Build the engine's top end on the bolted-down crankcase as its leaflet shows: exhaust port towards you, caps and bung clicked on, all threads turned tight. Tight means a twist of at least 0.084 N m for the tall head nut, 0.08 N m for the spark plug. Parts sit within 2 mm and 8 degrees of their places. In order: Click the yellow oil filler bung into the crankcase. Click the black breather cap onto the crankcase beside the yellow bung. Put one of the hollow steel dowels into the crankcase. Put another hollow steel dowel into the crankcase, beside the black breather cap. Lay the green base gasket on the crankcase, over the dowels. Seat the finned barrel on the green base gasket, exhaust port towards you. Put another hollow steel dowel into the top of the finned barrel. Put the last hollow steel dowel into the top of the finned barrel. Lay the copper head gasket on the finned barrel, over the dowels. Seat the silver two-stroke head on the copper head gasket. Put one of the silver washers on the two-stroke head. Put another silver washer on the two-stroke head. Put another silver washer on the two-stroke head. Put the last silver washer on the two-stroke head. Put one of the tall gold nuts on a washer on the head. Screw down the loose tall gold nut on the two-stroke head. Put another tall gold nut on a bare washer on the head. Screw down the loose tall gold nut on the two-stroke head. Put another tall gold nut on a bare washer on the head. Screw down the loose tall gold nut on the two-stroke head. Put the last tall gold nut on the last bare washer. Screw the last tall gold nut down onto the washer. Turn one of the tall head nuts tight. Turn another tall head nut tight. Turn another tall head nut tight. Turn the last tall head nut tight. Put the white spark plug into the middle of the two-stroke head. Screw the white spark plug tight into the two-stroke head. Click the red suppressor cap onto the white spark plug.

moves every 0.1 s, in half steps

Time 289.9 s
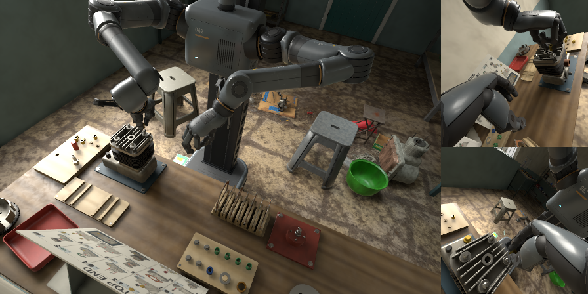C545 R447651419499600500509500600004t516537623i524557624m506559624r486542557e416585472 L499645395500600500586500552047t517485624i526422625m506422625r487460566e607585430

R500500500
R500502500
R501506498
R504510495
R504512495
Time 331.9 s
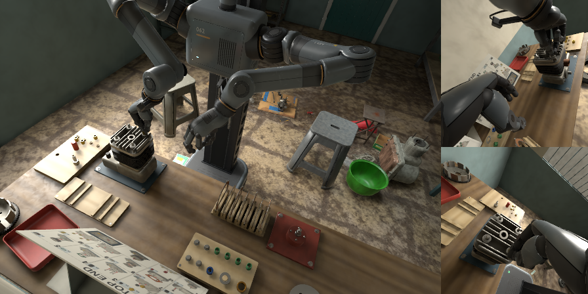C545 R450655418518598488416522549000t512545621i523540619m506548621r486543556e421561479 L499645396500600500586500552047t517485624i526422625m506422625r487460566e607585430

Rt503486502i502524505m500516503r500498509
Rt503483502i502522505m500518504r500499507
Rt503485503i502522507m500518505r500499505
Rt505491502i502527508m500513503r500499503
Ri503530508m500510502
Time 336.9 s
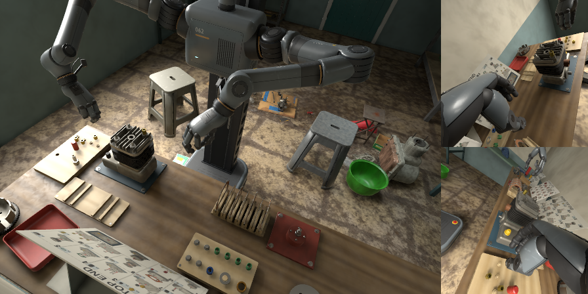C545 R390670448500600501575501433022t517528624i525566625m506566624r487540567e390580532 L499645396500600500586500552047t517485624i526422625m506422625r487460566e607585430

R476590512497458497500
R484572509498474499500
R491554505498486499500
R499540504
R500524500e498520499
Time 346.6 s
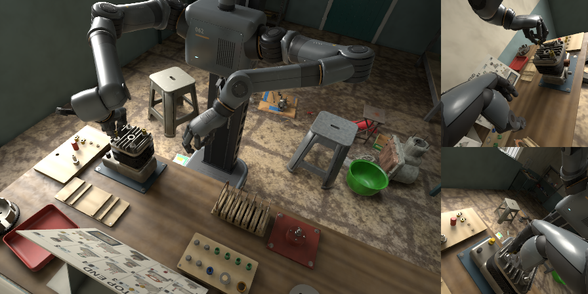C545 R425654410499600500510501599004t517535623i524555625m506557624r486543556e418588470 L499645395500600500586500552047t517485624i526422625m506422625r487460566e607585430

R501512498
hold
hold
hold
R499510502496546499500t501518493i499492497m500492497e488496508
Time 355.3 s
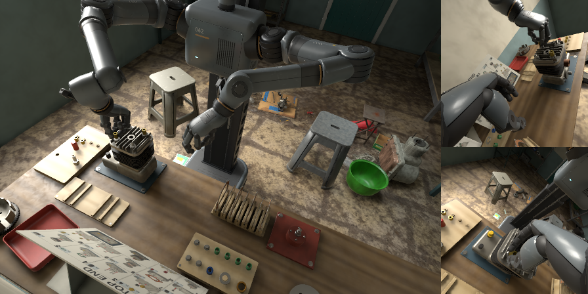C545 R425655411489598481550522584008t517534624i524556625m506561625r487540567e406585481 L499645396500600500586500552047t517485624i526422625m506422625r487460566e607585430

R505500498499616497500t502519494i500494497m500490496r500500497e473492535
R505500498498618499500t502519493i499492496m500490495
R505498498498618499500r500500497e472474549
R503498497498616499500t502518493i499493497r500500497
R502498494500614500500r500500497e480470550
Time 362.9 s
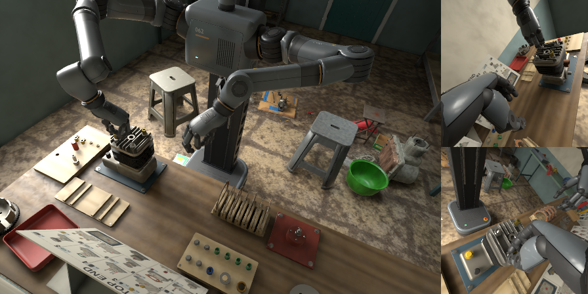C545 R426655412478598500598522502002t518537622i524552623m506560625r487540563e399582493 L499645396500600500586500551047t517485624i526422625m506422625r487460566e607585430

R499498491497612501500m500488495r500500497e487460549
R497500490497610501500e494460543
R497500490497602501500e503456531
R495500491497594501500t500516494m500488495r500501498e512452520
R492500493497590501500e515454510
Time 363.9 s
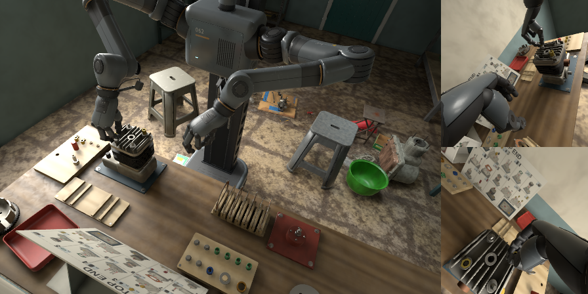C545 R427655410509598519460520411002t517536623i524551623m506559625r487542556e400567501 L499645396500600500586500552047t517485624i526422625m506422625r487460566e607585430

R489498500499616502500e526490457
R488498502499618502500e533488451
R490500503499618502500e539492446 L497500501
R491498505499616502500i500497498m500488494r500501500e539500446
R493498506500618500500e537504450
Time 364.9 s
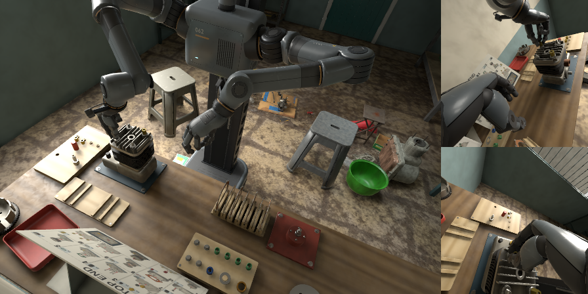C545 R425655410514598485432521570002t517536623i524551622m506559625r486543556e416567479 L498645395500600500586500551047t517485624i526422625m506422625r487460566e607585430

Rt499514495i500499501m500489495
Rt500516494i500498500
R499500504t500508498i500499500m500494498
R498500506t501500500i500500499m500500499
R499500504500468500500t500499500i500501499m500501500
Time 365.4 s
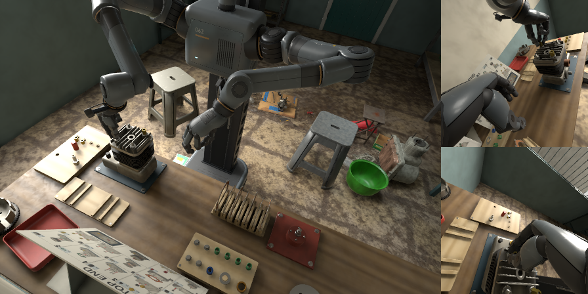C545 R425655410514598485432521570003t517535623i524551623m506559625r486543556e416567479 L499645395500600500586500552047t517485624i526422625m506422625r487460566e607585430

R497502501500420500500t500499500i500502500m500502500
R498500499501392498500t500499499i500503500m500503500e472484538
R502500501501382498500t499498499i500504500m500504500
R502500501500380500500t499495500i501509501m500505500r500498504
R504500501500382500500t498495500i501510501r500499505e463498554
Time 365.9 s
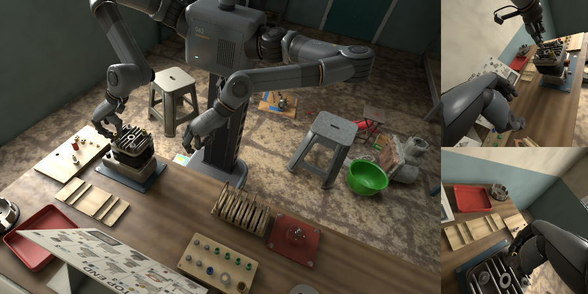C545 R425655410521598503403521487013t518530623i524556623m506564625r486543557e408565489 L499645395500600500586500552047t517485624i526422625m506422625r487460566e607585430

R504500500500382500500t498495500i501509502r500499505
R504500500500380500500t499499500r500499506e463508554
R504500500500382500500
R506500502500384500500r500499504e476508540
R506500502500390500500
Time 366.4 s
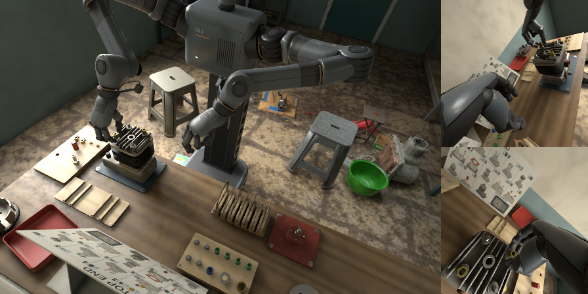C545 R426655410508598519457520412022t516527623i525565625m506566625r487541565e400566502 L498645396500600500586500552047t517485624i526422625m506422625r487460566e607585430

R504500501501400498500
R502500501501406498500
R502498501500408500500
R501498503500410500500
R500500504501408498500
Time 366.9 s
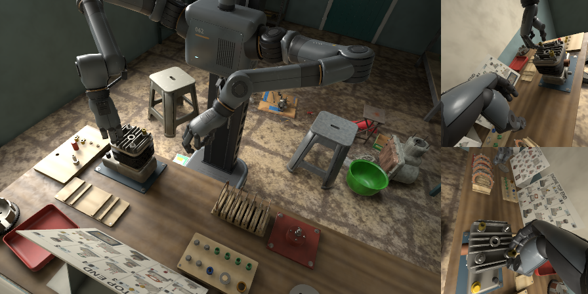C545 R426655411489598518544521412021t516528623i525565625m506566625r487540566e397572503 L499645396500600500586500552047t517485624i526422625m506422625r487460566e607585430

R500500504503400499500
R501500503502394501500
R501500503502390501500e514532454
R499500504503386499500
R497498503503382499500e527528444
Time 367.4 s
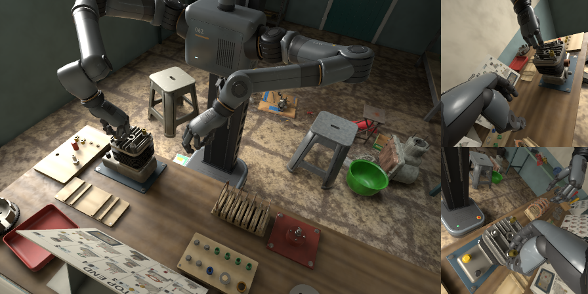C545 R425656411478598501597522487021t516528623i525565625m506566625r487540566e399583492 L498645396500600500586500552047t517485624i526422625m506422625r487460566e607585430

R496500505502382501500
R497500503501382503500e530516452
R495502502503382503500
R496500500503382503500e529502464
R494500498501384503500
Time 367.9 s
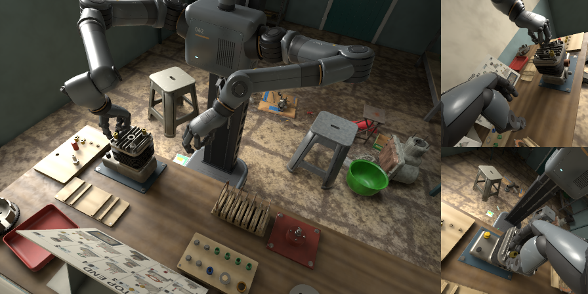C545 R425656412491598481545521587021t516528623i525565625m506566625r487540566e406587481 L499645396500600500586500552047t517485624i526422625m506422625r487460566e607585430

R494498498501384503500e514494486
R496500499501394503500
R496498499501436503500
R498498499501478503500
hold
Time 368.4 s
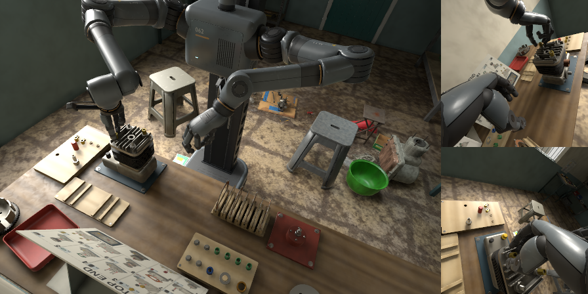C545 R425656411505598480476521595021t516528623i525565625m506566625r487540566e407586479 L499645396500600500586500552047t517485624i526422625m506422625r487460566e607585430

hold
Rt500503500i500496500m500496500
R503498499498502499500t500504500i499494500m500495500
Rt500504500m500495500
R500500500500508500500t500504501i499494500m500494500
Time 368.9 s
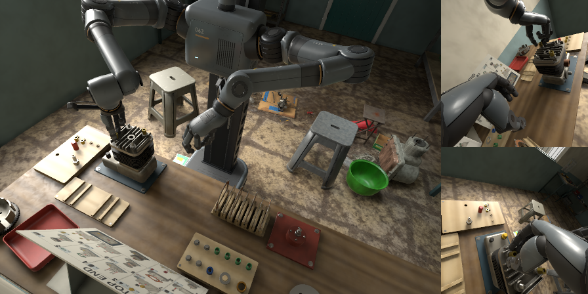C545 R425655411505598479476521595013t516531623i525560625m506562625r487540566e407586479 L499645396500600500586500552047t517485624i526422625m506422625r487460566e607585430

R502500501500548500500t500504500i499494500m500494500
R504500501498592499500t500504500i499494500m500494500e497504501
R504500501498612499500t500506499m500499499
R504500500498618499500t501504499i500496499m500496498e485498516
R503502497498618499500t502512496i499493497m500492496r500500498
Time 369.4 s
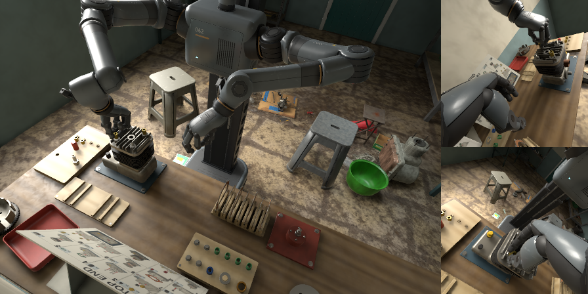C545 R425655411489598481552522583007t516534624i524555626m506560626r487540566e406587481 L498645396500600500586500552047t517485624i526422625m506422625r487460566e607585430

R503502497498616499500t503518494i499490496m500488495r500500497e473490535
R503500497499618497500t502519493i499489495m500487494
R502500494499618497500i499490496r500500497e472478549
R500500494498618499500r500500497
R499500493497618501500i499491496
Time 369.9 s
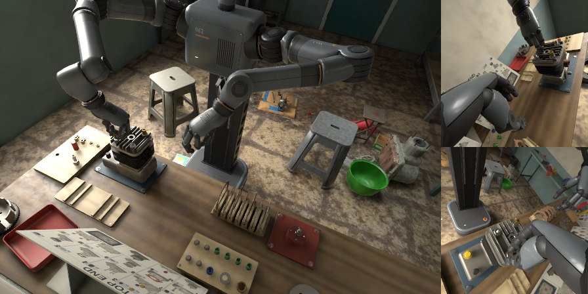C545 R426656411479598501597521491004t517535623i524554625m506559625r487540562e399582493 L499645396500600500586500552047t517485624i526422625m506422625r487460566e607585430

R499500493498614499500r500500497e484464550
R496500494498608499500
R496500494497602501500e503452531
R496500494497596501500r500501498e512448520
R493500495497592501500
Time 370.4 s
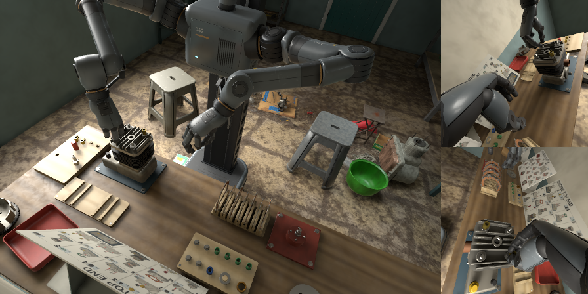C545 R426655411488598517553521418004t517535623i524554624m506558625r487540559e398571502 L499645396500600500586500552047t517485624i526422625m506422625r487460566e607585430

R493500495498588499500
R493500495498588499500m500489495r500501499
R494500498500598500500e500506494
R494500498500610500500
R492500499500616500500
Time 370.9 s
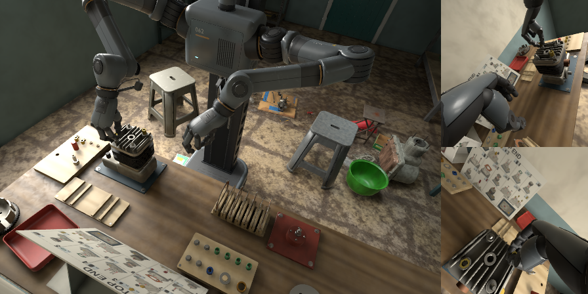C545 R426655410509598518460520411004t517535624i524554624m506558625r487542557e399568501 L499645396500600500586500552047t517485624i526422625m506422625r487460566e607585430

R494500500499616502500
R493500501499618502500e533490449
R493500501500618500500
R495500502500618500500
R496498505500616500500e537502450
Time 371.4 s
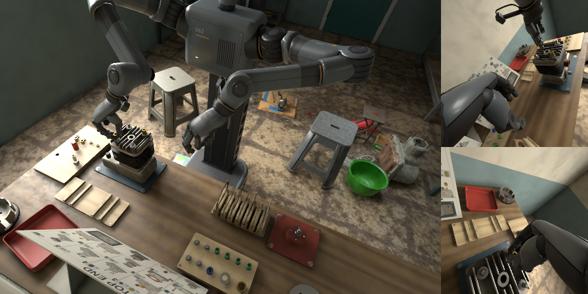C545 R426656410521598502403521485004t516535624i524553624m506558625r487542557e407568488 L499645395500600500586500552047t517485624i526422625m506422625r487460566e607585430

R498500506500616500500i499493497r500501499e543496452
R499500504500616500500
R500498504501586498500e524506473
R501500503501538498500
hold
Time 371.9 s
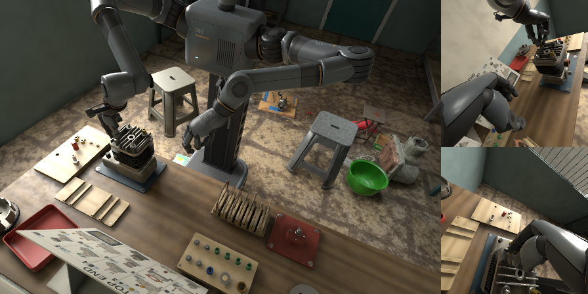C545 R425656410514598485431521569004t516535624i524553624m506558625r486543556e415568480 L498645395500600500586500552047t517485624i526422625m506422625r487460566e607585430

Rt502517494i500495498m500490495
Rt502514495i500496499m500492496
hold
hold
R502498501498500499500
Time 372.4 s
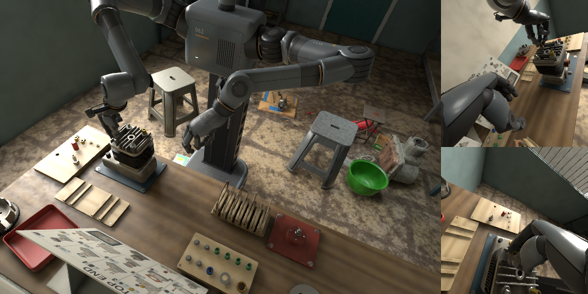C545 R425656410515598485431521569004t516535623i524554625m506558625r486543556e415568479 L499645395500600500586500552047t517485624i526422625m506422625r487460566e607585430

hold
hold
R501500503t501510497i500496498m500494497
R499500502500492500500t500503499i500499499m500498499
R500500500500452500500t500499500i500501500m500501500
R501500498502408501500t500499500i500502500m500502500e480488529
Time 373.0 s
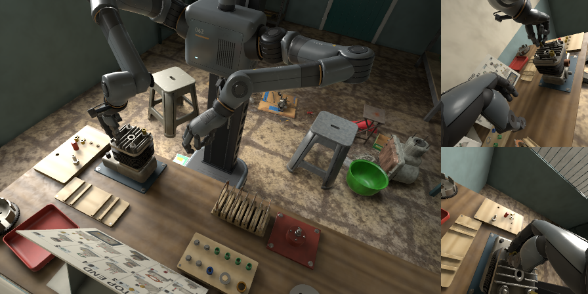C545 R425656410517598487421521558006t516534623i524555624m506559625r486543556e414568481 L499645395500600500586500552047t517485624i526422625m506422625r487460566e607585430

R501500498502388501500t500498500i500502500m500502500
R501502498500384500500t500498500i500502500m500503500e466490547
R503502499501382498500t499494500i501508500m500506500r500499502
R504500500501382498500t500494500i501510500r500498506e461500555
R504500500500382500500t500496500i501507500r500497506
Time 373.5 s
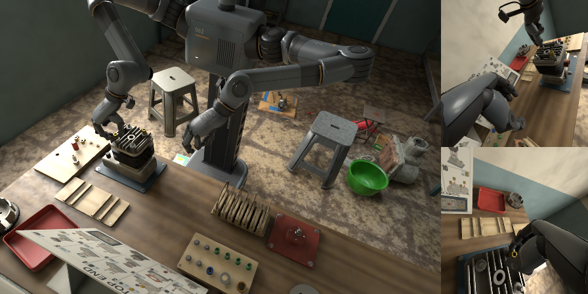C545 R426656410519598509412521458019t516528624i525562624m506565625r487542558e405566493 L499645396500600500586500552047t517485624i526422625m506422625r487460566e607585430

R504500500500382500500t501500500r500498507e467508551
R504502501501386498500r500499505
R502500501501388498500t500501500e479508537
R502500501500396500500
R501500503498404499500r500500501
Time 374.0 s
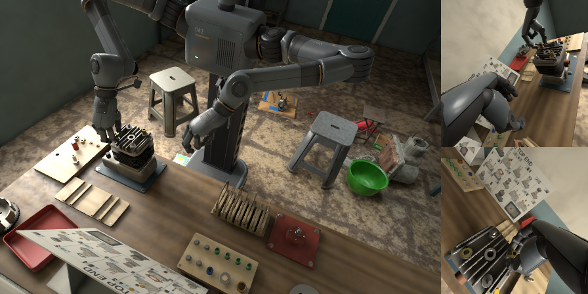C545 R426656411500598521494521402022t517528624i525565625m506566625r487540566e399569503 L498645396500600500586500552047t517485624i526422625m506422625r487460566e607585430

R501502503501410498500
R501500503501410498500
R501500503501410498500
R501500503500404500500
R500500504502398501500
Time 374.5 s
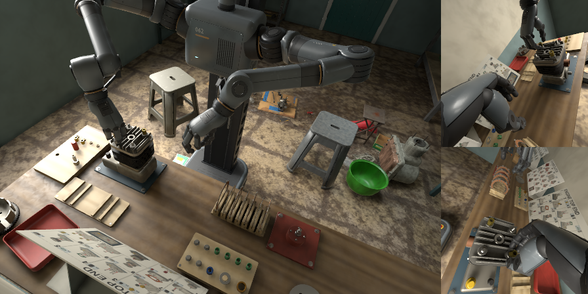C545 R426656411484598513570520432022t517528624i525565625m506566625r487540566e396576501 L499645396500600500586500552047t517485624i526422625m506422625r487460566e607585430

R500500504502392501500e509536456
R499500504502386501500
R499498504502384501500e522532444
R497500503502384501500
R497500503504384501500e532518446
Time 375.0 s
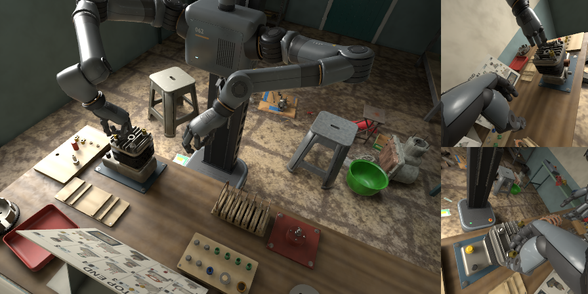C545 R426656411479598494596521517022t517528624i525565625m506566625r487540566e400586489 L499645396500600500586500552047t517485624i526422625m506422625r487460566e607585430

R495500502504382501500
R496500500501382503500e531504461
R496500500501382503500
R494498500503382503500e520500478
R494500498501382503500
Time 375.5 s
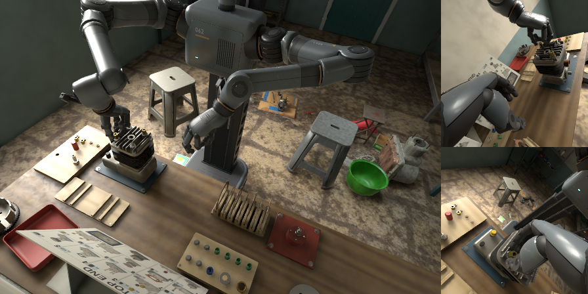C545 R425656411498598479516521596022t517528624i525565625m506566625r487540566e407587480 L499645395500600500586500552047t517485624i526422625m506422625r487460566e607585430

R496500499500410504500e503496499
R498500499500458504500
hold
hold
R498500499500500500500
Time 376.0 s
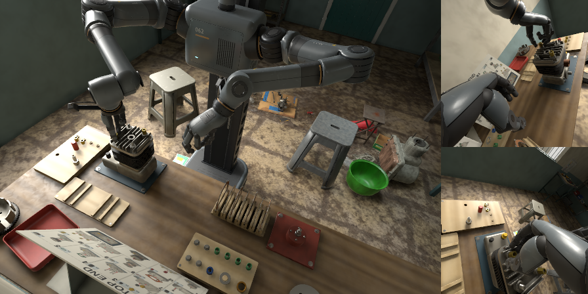C545 R425656411505598479476521595022t517528624i525565625m506566625r487540566e407587479 L499645396500600500586500552047t517485624i526422625m506422625r487460566e607585430

hold
Rt500505500i500495500m500494500
R498498499
R499496497t500505500i500495500m500494500
Rt500505500i500495500m500494500
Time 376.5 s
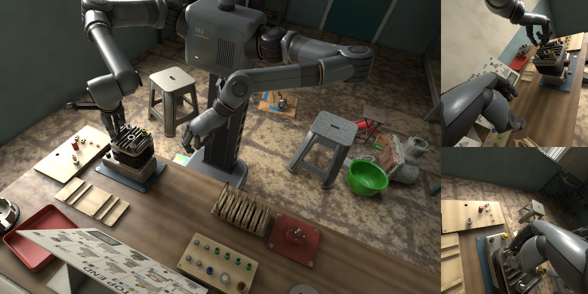C545 R425656411505598479476521595013t517531624i525561625m506561625r487540566e407587479 L499645396500600500586500552047t517485624i526422625m506422625r487460566e607585430

R502500501500526500500t500505500i500495500m500499499
R503500503498572499500t500505500i500495500m500499499e500498500
R504500501498604499500t500500499i499495500
R504500501500616500500t500502499i500498500
R504500501501616498500t501509497i500497498m500494497r500500499e482500519
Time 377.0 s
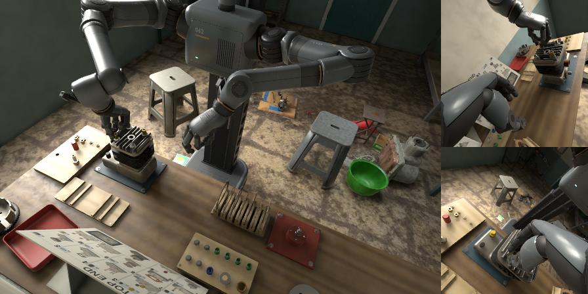C545 R425656411491598480542522588007t516534624i524555625m506561625r487540566e406588481 L499645396500600500586500552047t517485624i526422625m506422625r487460566e607585430

R503500499498616499500t502517495i500494497m500491496r500500497
R503500497498616499500t503521492i499492496m500489495e471488540
R503500497498616499500t502519493r500500497
R502500494498616499500i499491497m500488495r500500497e472474554
R502500494498616499500r500500497
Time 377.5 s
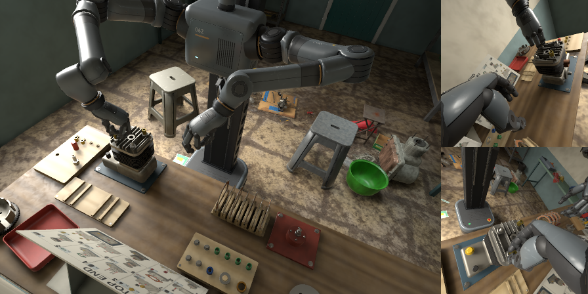C545 R425656411479598499598521502004t517537623i524555624m506561625r487540563e399584492 L498645396500600500586500551047t517485624i526422625m506422625r487460566e607585430

R500500494500614500500r500500497
R499500493500610500500e489464545
R497500492497606501500r500501497e499452536
R497500492497598501500e507448525
R494500493497592501500
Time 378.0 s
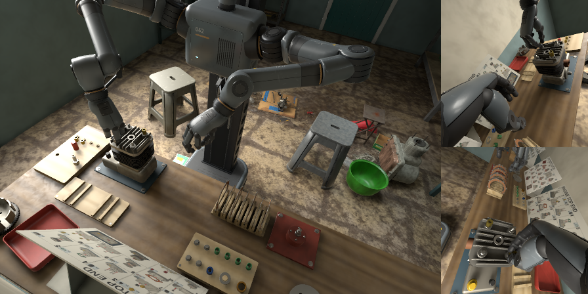C545 R426656411489598517553520418004t517537623i524555624m506560625r487541558e397573502 L499645396500600500586500552047t517485624i526422625m506422625r487460566e607585430

R494500493499590502500r500501499
R494500493500590500500e515470500
R493500495500592500500e506492496
R493500495499602502500t502520493r500501499e498514488
R491500496499612502500e505510476
